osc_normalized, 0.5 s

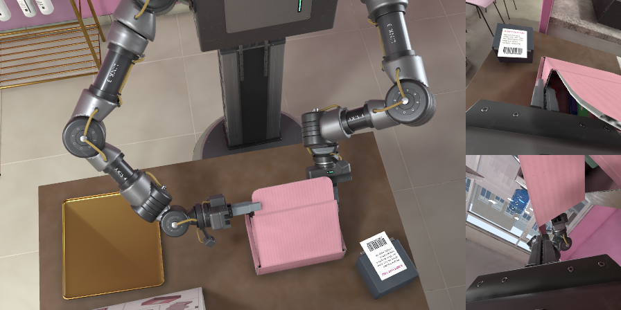R 510 -115 1002, 1 100 -1, -69 0 -72, 2. L 528 93 923, 77 -1 -63, 0 -100 1, 2. Base. Camera 1062 -228 2391, -45 5 -89, 19 98 -4

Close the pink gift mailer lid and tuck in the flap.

[0.000, 0.000, 0.000, 0.000, 0.000, 0.000, 1.00, -0.035, 0.014, 0.008, -0.004, 0.031, -0.005, 0.61, 0.000, 0.000, 0.000]
